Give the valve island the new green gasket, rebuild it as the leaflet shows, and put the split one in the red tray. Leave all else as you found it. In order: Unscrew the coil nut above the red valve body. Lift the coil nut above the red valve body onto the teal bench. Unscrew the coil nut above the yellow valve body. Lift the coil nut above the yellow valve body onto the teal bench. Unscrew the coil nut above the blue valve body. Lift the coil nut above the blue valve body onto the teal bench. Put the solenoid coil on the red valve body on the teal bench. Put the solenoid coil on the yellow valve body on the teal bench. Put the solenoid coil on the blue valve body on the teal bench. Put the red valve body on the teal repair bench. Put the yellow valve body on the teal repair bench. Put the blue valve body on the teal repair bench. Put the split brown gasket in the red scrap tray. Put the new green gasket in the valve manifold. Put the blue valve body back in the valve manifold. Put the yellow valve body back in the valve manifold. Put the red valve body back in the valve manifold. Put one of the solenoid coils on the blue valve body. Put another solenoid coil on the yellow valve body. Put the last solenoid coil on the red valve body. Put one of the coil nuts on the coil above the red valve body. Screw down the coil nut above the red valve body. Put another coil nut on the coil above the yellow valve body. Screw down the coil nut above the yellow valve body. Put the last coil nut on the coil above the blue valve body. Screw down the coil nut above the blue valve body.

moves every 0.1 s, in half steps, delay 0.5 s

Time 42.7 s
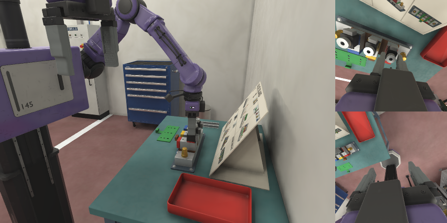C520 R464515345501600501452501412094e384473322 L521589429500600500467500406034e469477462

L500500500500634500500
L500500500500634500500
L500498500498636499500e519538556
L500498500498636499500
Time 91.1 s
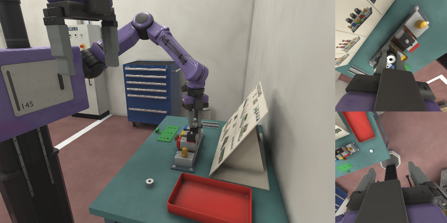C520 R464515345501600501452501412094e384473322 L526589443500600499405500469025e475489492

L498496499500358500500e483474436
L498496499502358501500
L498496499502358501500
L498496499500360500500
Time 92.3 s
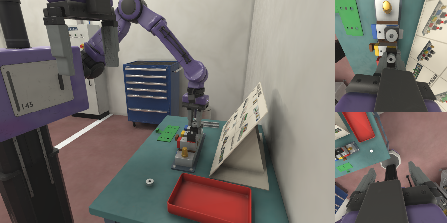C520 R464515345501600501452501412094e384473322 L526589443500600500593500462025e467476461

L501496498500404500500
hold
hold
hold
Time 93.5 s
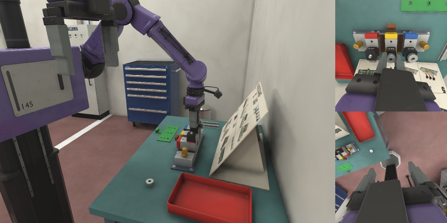C520 R464515345501600501452501412094e384473322 L526589443500600500548500588025e463478444

L500500500
hold
L500502500500508500500
L498500499500544500500
L497500501500586500500
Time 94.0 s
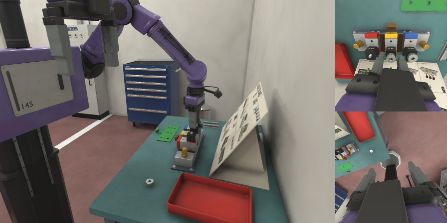C520 R464514345501600501452501412094e384473322 L526589443500600500548500588038e463478444

L499498502500618500500
L500498500500632500500
L500500500500634500500
L500500500500636500500
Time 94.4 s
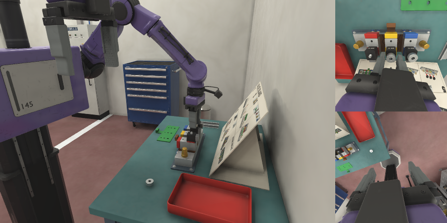C520 R464515345501600501452501412094e384473322 L526589443500600500551500586034e463478444

L500500500500636500500
L500500500500636500500e516500566
L500500500500636500500
L500500500500636500500
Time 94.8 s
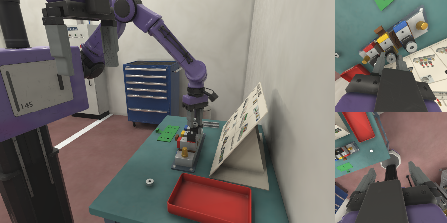C520 R464515345501600501452501412094e384473322 L526589443500600501596500529034e465477452

L502500501500636500500
L500500500500636500500
L500498500500636500500e515518568
L500498500500634500500
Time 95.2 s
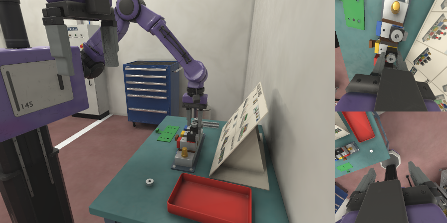C520 R464515345501600501452501412094e384473322 L526589443500600500588500453034e468476462

L500500500500634500500
L500500500500634500500
L500500500500636500500e515536563
L500500500500636500500
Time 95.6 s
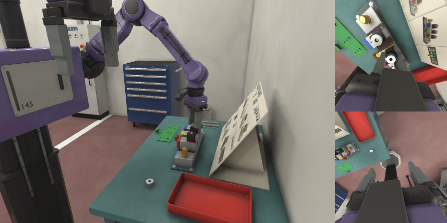C520 R464515345501600501452501412094e384473322 L526589443501600500538500408034e470478470

L500500500500636500500
L499500502500636500500
L500500500500636500500e510542552
L500500500500636500500
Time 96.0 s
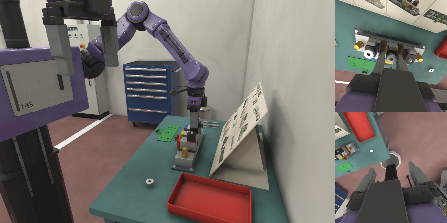C520 R464514345501600501452501412094e384473322 L525589443500600500462500407034e472481481

L500500500500636500500
L500500500500634500500e506542538
L500500500500634500500
L500498500500636500500
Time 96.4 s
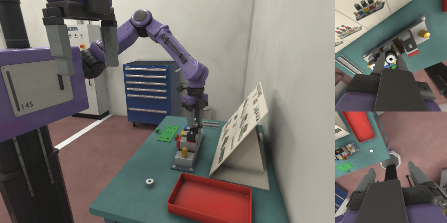C520 R464514345501600501452501412094e384473322 L525589443500600499404499471034e475489492

L500498500500636500500
L500500500500636500500e503538527
L500500500498636499500
L500500500498636499500
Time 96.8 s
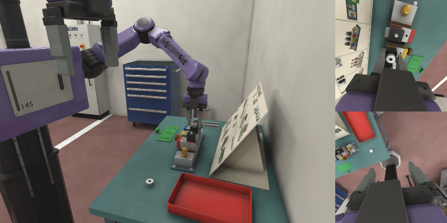C520 R464515345501600501452501412094e384473322 L526589443499600500407499538034e476495498

L500500500498636499500
L500500500500636500500
L500500500500636500500e501530514
L500500500500628500500
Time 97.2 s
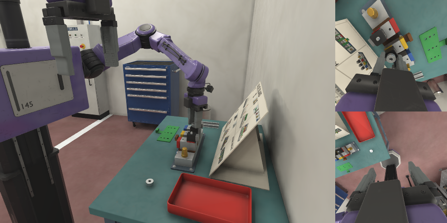C520 R464514345501600501452501412094e384473322 L526589443499600500470499595034e477502503

L500500500500592500500
L500500500500550500500
hold
hold
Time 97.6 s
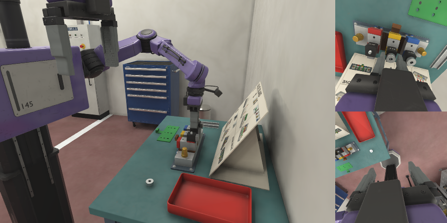C520 R464514345501600501452501412094e384473322 L526589443500600500538500593034e477506505

hold
hold
L500500500500500500493
hold
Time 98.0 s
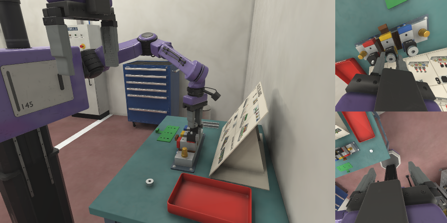C520 R464514345501600501452501412094e384473322 L526589443500600501578500563034e477509507

L500498500500500500493
hold
hold
hold
L500498500500500500493
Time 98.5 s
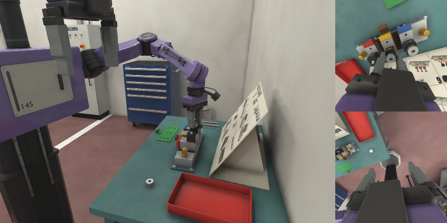C520 R464515345501600501452501412094e384473322 L526589443500600501578500563027e477509507

L500498500500500500504
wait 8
L499496502500484500500
L499494502500464500500
L499492502500428500500
L500494500500396500500
L499492502500372500500e498476492
L497492501500362500500
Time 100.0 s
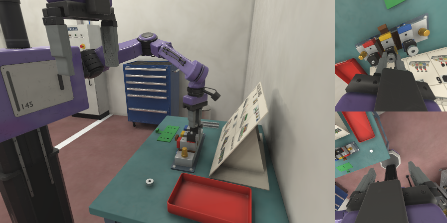C520 R464515345501600501452501412094e384473322 L526589443500600501578500563024e477509506

L499492502501358498500
L499492502501358498500e495468484
L499492502500358500500
L497492501500358500500
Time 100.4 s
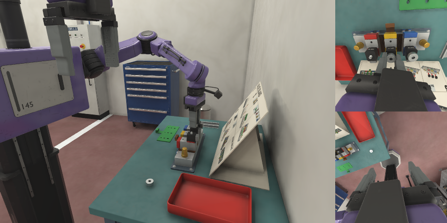C520 R464515345501600501452501412094e384473322 L526589443499600500536500593024e477506505

L498494499500358500500e496460475
L500494500502358501500
L500494500502358501500
L500494500502358501500e493458464
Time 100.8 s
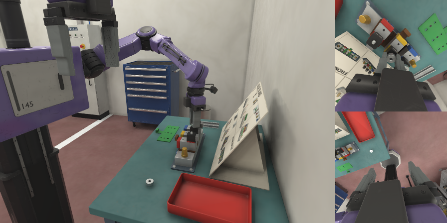C520 R464515345501600501452501412094e384473322 L526589443499600500466500594024e476503504

L500494500502358501500
L500494500502358501500
L500494500500358500500e489456450
L500494500500358500500
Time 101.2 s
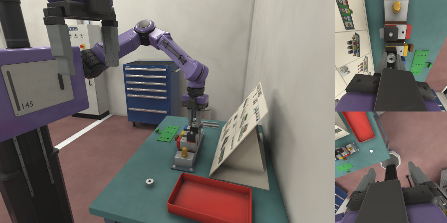C520 R464514345501600501452501412094e384473322 L526589444499600499408500540024e476497500

L500494500500358500500
L500494500502358501500e486462439
L500494500502358501500
L500494500502358501500
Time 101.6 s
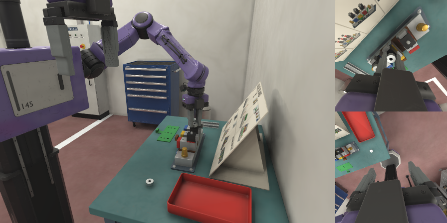C520 R464515345501600501452501412094e384473322 L525589443500600499413499451024e474488491

L500494500501358498500e483472436
L500494500501358498500
L500496500501358498500
L502496501502360501500
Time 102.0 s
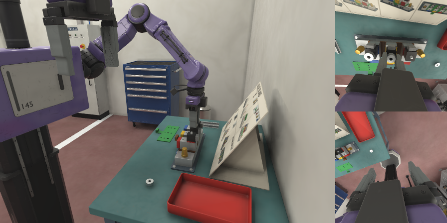C520 R464515345501600501452501412094e384473322 L525589443500600499466499406024e472483484

L502494501502360501500
L502494501503360499500e484492434
L502496501503358499500
L502496501503358499500
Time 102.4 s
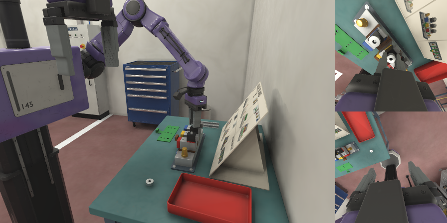C520 R464515345501600501452501412094e384473322 L526589443500600499546499411024e470478473

L501496503501358498500
L501496503501358498500
L499496502503358499500
L499496502502366501500
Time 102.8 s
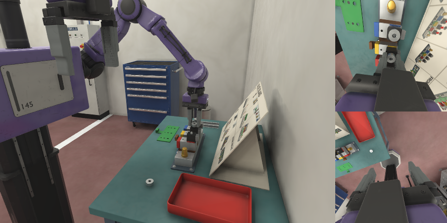C520 R464515345501600501452501412094e384473322 L526589443500600500596500472024e468476462

L499496502502404501500
hold
hold
hold
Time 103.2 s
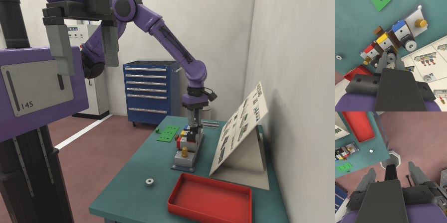C520 R464515345501600501452501412094e384473322 L526588443500600500580500560024e464477449

hold
hold
hold
L499498502500500500515
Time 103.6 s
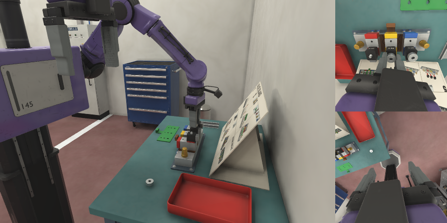C520 R464515345501600501452501412094e384473322 L526588443500600500549500587024e463478444

L499498502501500498510
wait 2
L498500499500506500500
L498500499500542500500
L500500500500584500500
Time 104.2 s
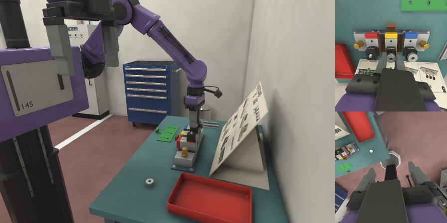C520 R464515345501600501452501412094e384473322 L526588443500600500549500587039e463478444

L500500500500618500500
L500500500500632500500
L499500502500636500500
L500500500500636500500
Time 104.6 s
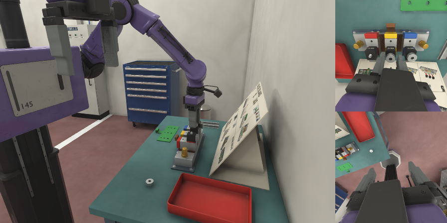C520 R464515345501600501452501412094e384473322 L526588443500600500550499587034e463478444

L500498500500636500500
L500498500500636500500
L500498500500636500500
L500500500500636500500e517506564
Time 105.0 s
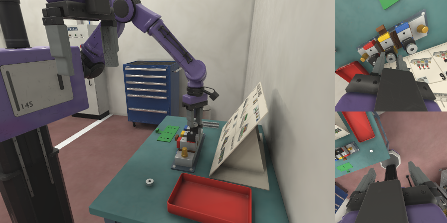C520 R464515345501600501452501412094e384473322 L526588443501600500588499547034e464476450

L500500500500636500500
L500500500500634500500
L500500500500634500500
L500500500500636500500e516522566
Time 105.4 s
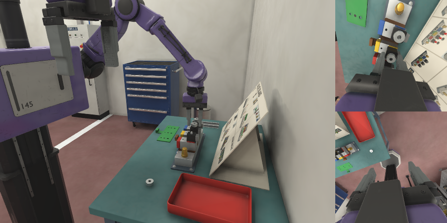C520 R464515345501600501452501412094e384473322 L526588443501600500592499461034e467476461

L500500500500636500500
L500500500500636500500
L500500500500634500500e513532562
L500500500500634500500
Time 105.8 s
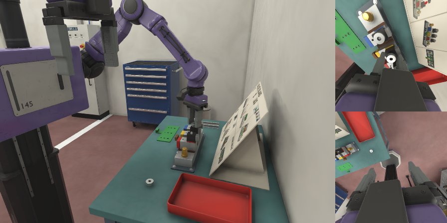C520 R464514345501600501452501412094e384473322 L526588443500600500547499412034e469477469

L500500500500636500500
L500498500500636500500e510540556
L501500498500636500500
L501500498499636497500
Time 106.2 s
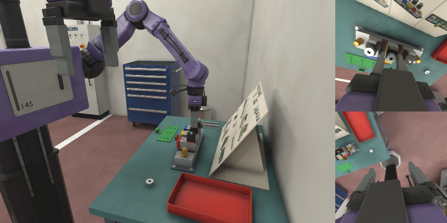C520 R464515345501600501452501412094e384473322 L525588443500600499471499404034e472481480

L500500500500636500500e509544546
L500500500500636500500
L500500500500634500500
L502500501500634500500
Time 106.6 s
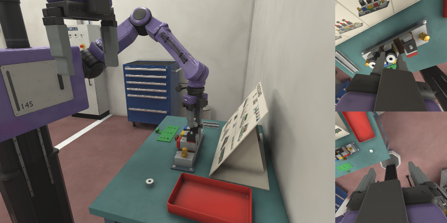C520 R464515345501600501452501412094e384473322 L525588443499600500412499453034e474487490

L500500500500636500500
L500500500500636500500e502540529
L499500502498636499500
L499500502498636499500
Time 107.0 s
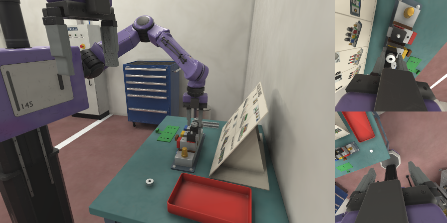C520 R464514345501600501452501412094e384473322 L526588443499600500404499529034e475494497

L499498502498636499500
L498498499500636500500
L498498499500636500500
L500500500500628500500e502528513
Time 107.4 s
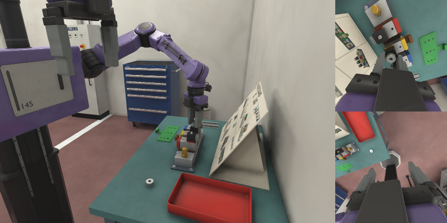C520 R464515345501600501452501412094e384473322 L526588443499600501452499588034e476500502

L500500500500592500500
L500500500500550500500
L500500500
hold
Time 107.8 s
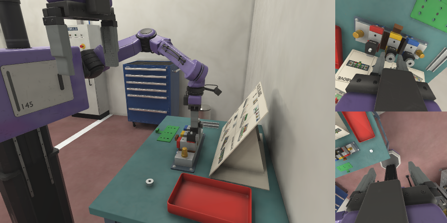C520 R464514345501600501452501412094e384473322 L526588443500600500528500596034e477505505

hold
L500500500500500500500
hold
hold
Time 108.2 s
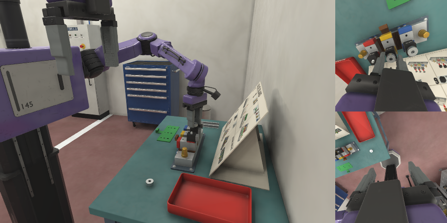C520 R464514345501600501452501412094e384473322 L526588443500600501576500565034e477509507

L500500500500500500493
hold
hold
L500500500500500500493
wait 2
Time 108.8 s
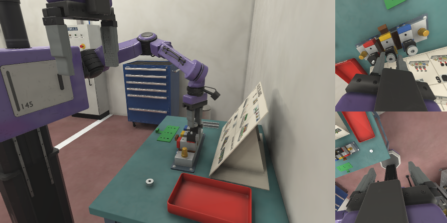C520 R464515345501600501452501412094e384473322 L526588443500600500578500563034e477509507

hold
L500500500500500500493
L500500500500500500504
hold
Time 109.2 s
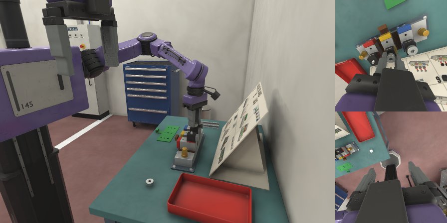C520 R464515345501600501452501412094e384473322 L526588443500600500578500563025e477509507

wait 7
L500498500500484500500
L500494500500464500500
L500494500500428500500
L500494500500396500500
L500494500500372500500e499476490
L500494500500362500500
L499494502500358500500
L499494502500358500500
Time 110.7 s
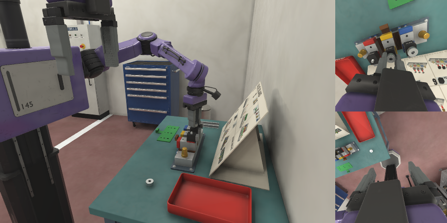C520 R464515345501600501452501412094e384473322 L526588443500600500566500576025e477508506

L499494502500358500500e495466481
L499494502500358500500
L499494502502358501500
L499494502502358501500e495458468
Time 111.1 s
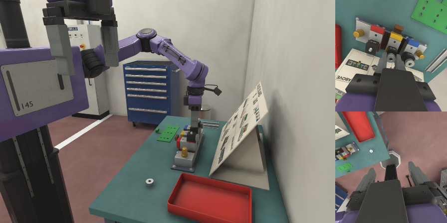C520 R464514345501600501452501412094e384473322 L526588443499600500496500600025e477503504

L499494502502358501500
L500494500503358499500
L500494500502358501500e492456457
L500494500502358501500
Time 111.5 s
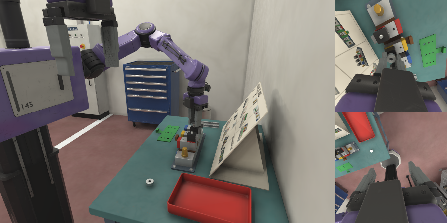C520 R464515345501600501452501412094e384473322 L526588443499600499431500573025e476499502

L499494502500358500500
L499494502500358500500e486458447
L499494502500358500500
L499496502502358501500
